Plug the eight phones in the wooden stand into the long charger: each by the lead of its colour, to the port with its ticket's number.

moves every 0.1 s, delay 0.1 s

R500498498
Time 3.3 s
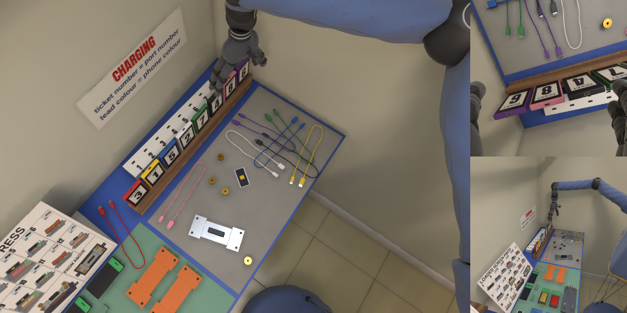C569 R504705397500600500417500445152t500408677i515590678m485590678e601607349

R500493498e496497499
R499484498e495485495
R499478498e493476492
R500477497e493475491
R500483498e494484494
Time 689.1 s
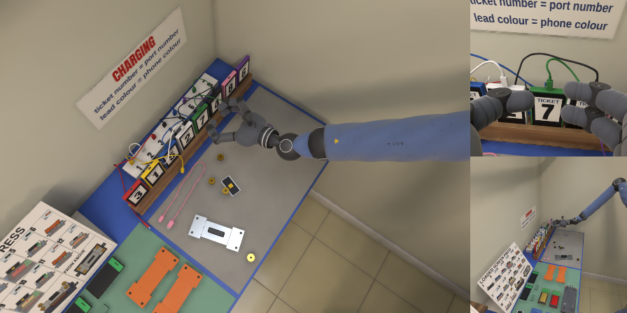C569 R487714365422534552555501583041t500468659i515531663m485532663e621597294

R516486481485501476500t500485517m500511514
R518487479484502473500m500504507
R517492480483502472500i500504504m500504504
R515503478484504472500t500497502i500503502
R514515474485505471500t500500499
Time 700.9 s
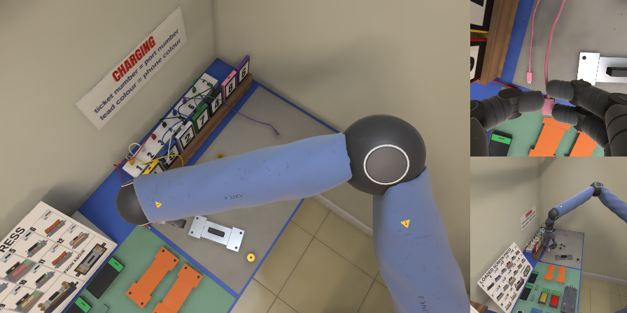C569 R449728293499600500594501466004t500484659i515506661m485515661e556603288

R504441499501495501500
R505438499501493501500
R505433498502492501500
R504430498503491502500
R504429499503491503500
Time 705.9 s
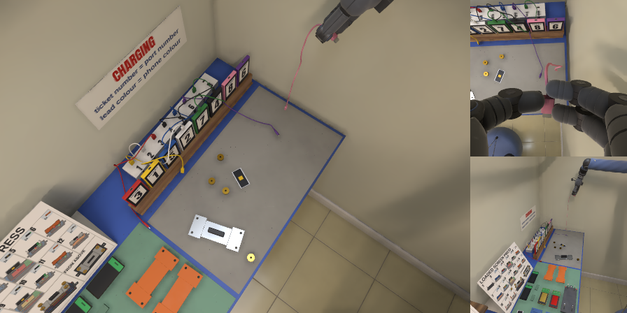C569 R554639381477596517567503574004t500484659i515506661m485515661e632568266

hold
hold
hold
hold
hold
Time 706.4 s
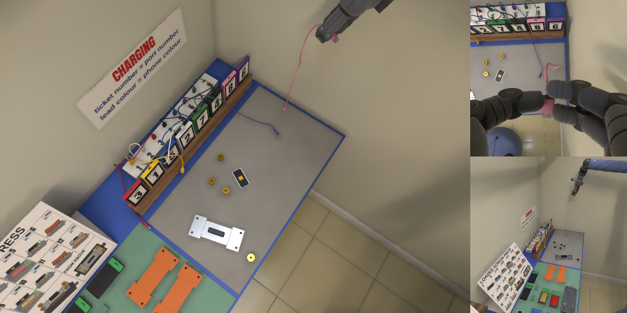C569 R554639381477596517567503574004t500484659i515506661m485515661e632568266

hold
hold
hold
hold
hold
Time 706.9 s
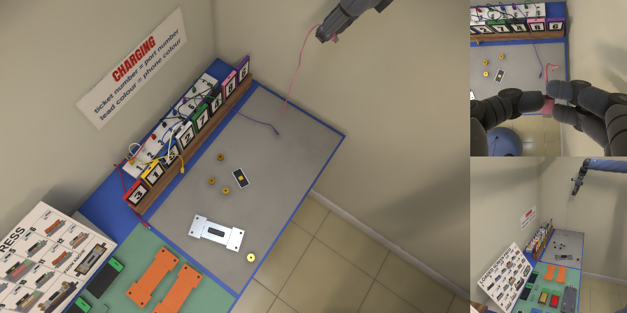C569 R554639381477596517567503574004t500484659i515506661m485515661e632568266

hold
hold
hold
hold
hold
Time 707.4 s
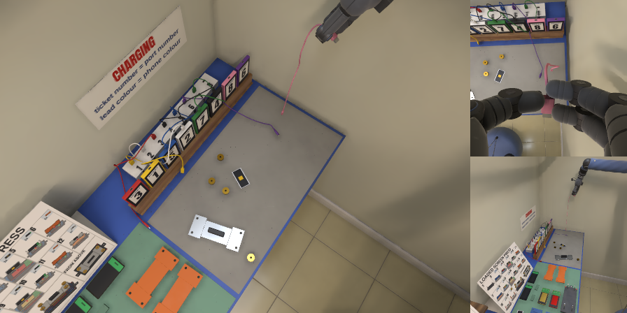C569 R554639381477596517567503574004t500484659i515506661m485515661e632568266

hold
hold
hold
hold
hold
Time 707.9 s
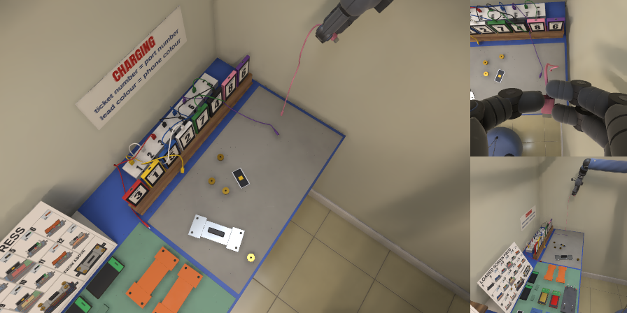C569 R554639381477596517567503574004t500484659i515506661m485515661e632568266

hold
hold
hold
hold
hold
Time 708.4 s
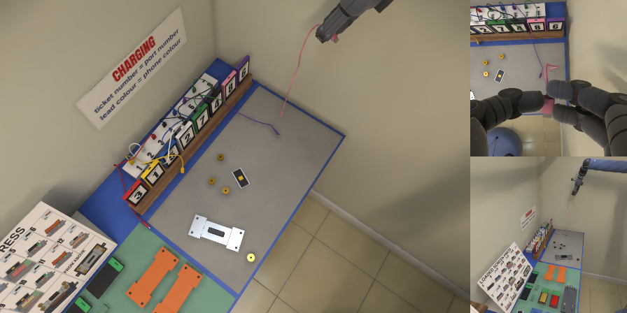C569 R554639381477596517567503574004t500484659i515506661m485515661e632568266

hold
hold
hold
hold
hold
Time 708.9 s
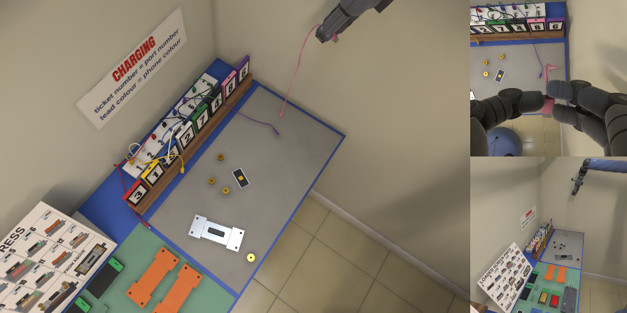C569 R554639381477596517567503574004t500484659i515506661m485515661e632568266

hold
hold
R500499498
R500499497
R500499495
R501499493
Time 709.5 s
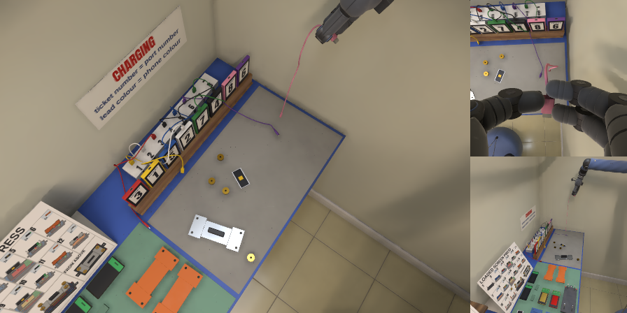C569 R554640380477596517567503574004t500484659i515506661m485515661e633568266

R501500492
R501500491
R500501492
R498502494
R494503498
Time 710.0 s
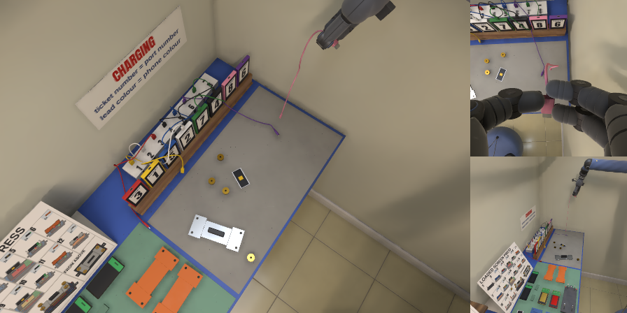C569 R554641377477596517567503574004t500484659i515506661m485515661e636568265

R490505501500499501500
R486506505
R484506508501500501500e488513517
R482507509
R481508510501500502500
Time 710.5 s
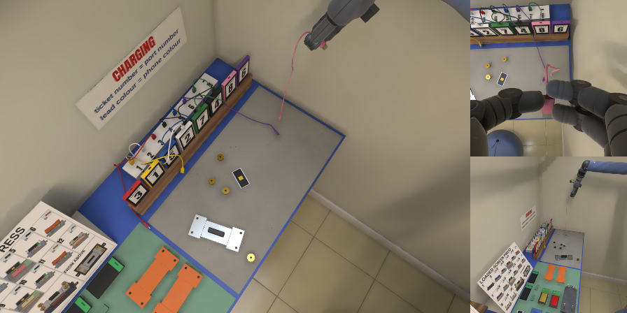C569 R547645381476595517566504575004t500484659i515506661m485515661e632571270

R479510511502500502500
R478514513502500503500
R477517515502500503500
R475520516503500503500
R475522516503500503500
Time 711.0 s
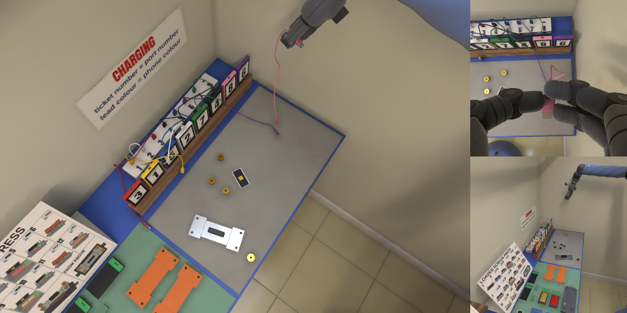C569 R534654389472594520566504575001t500485658i515502658m485516661e626578279

R475522516503500503500
R476523516503500503500
R478523516503501504500
R480521514503501504500
R484517512e490523518
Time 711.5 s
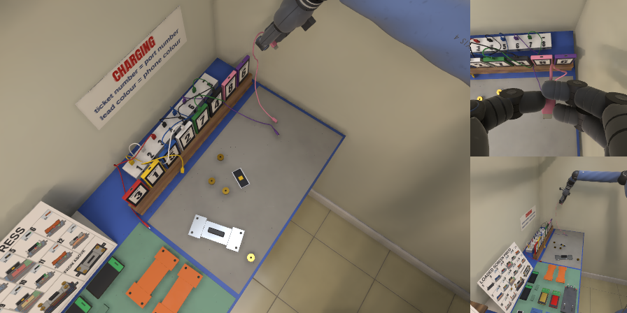C569 R522667399467591523566505575001t500485658i515502658m485516661e621589288

R489511508502500502500
R493507504
hold
R500499499
hold
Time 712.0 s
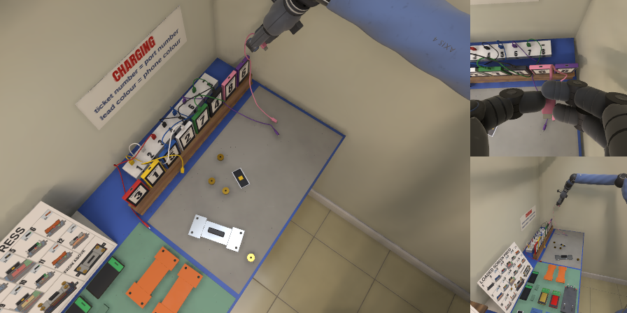C569 R518670402465591525566505575001t500485658i515502658m485516661e620592291

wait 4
R501498499
hold
hold
hold
R498499498
R494500496501499500500
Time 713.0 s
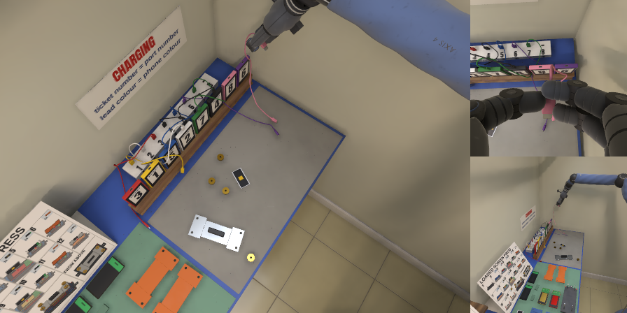C569 R518671402465590525566505575001t500485658i515502658m485516661e620593291

R489501494
R485502493501498501500
R480504493502498501500
R478505494502498501500
R477507497
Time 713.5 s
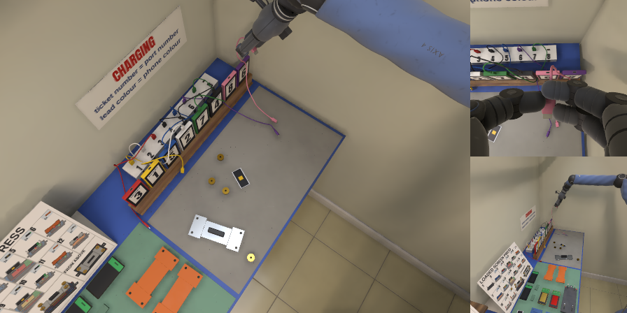C569 R508673399464590526564504577001t500485658i515502658m485516661e616594292

R477509501502499501500
R477511504502498501500
R478511505502498501500
R481509505e481518510
R485507504501499502500
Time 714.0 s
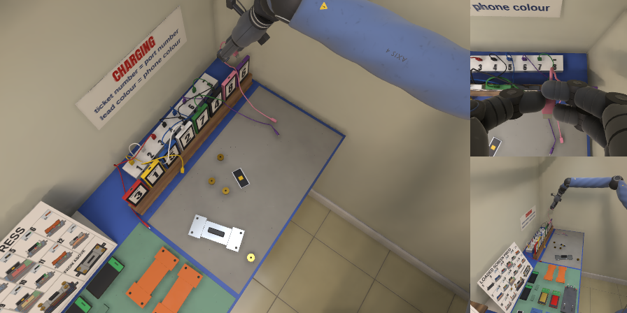C569 R496680402463589527562502578001t500485658i515502658m485516661e607598296

R490504503
R494502502501500501500
hold
hold
hold
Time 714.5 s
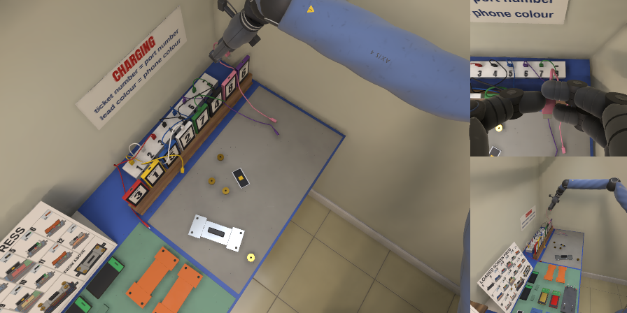C569 R492681403461588527561502579001t500485658i515502658m485516661e605601297

hold
hold
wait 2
R500502502501500500500
R497508506501500501500
R493516512502499502500
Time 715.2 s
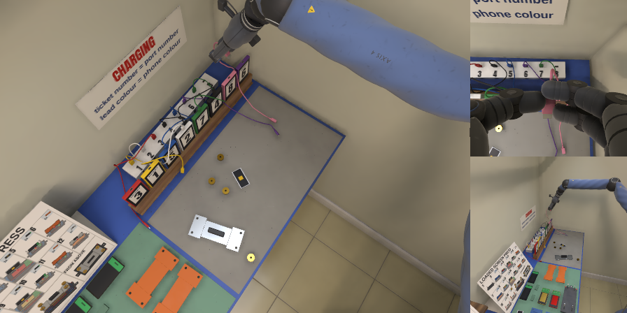C569 R492682404461588528561502579001t500485658i515502658m485516661e604602298

R490523517502499502500
R488526520502499502500
R487528520503500503500
R487529520504500503500
R487531519503500503500e478529511
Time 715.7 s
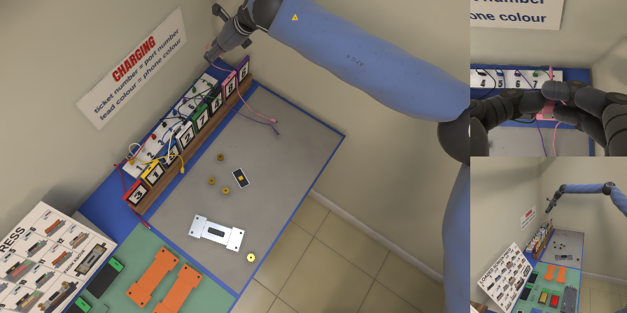C569 R485697414458585530560502580001t500485658i515502658m485516662e597614304

R486533518503500503500e476530511
R486534518503500503500
R486535518503500503500e476535510
R486536517502500503500e473535508
R486534515502500504500
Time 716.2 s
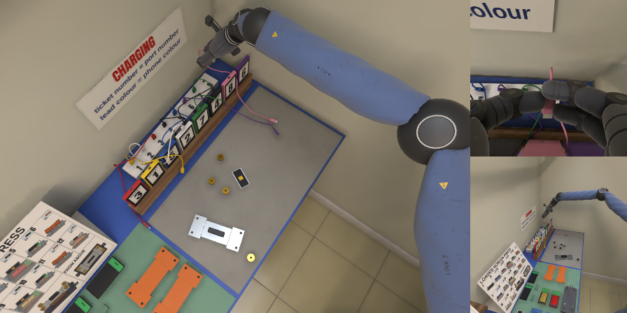C569 R477716425454582533560501580001t500485658i515502658m485516662e586627308

R487533514503501504500
R489533513504501504500
R491533512e480536504
R493531509503500503500e481533504
R494527505
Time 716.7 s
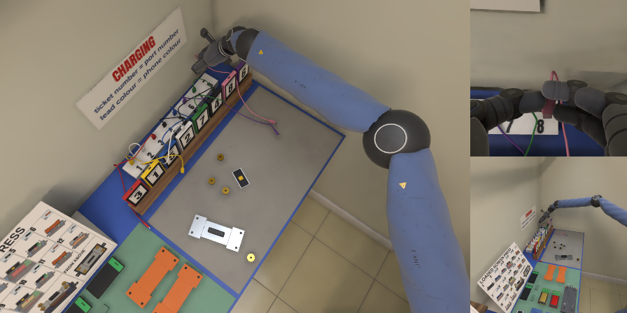C569 R470735433450579536560502580001t500485658i515502658m485516662e578642311

R495523501502501502500
R496520499e485523501
R495516497502501501500e485520501
R496513495e491522502
R497509495e495520501
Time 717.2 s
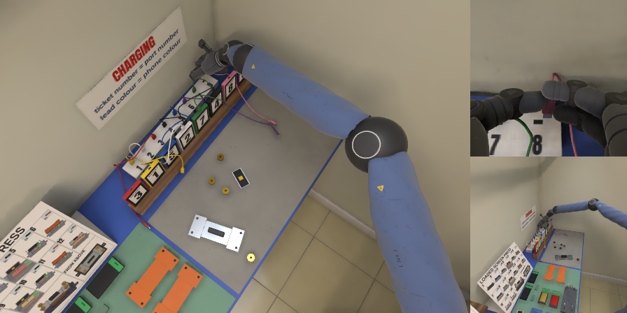C569 R467747435449577538561501579001t500485658i515502658m485516662e574649311

R499504496501500501500
hold
R501498497
hold
hold
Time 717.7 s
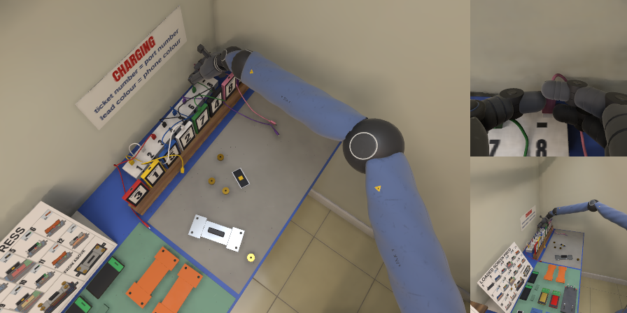C569 R466750434449576539561500579001t500485658i515502658m485516662e574650311

hold
hold
R502497496
hold
R502497496
hold
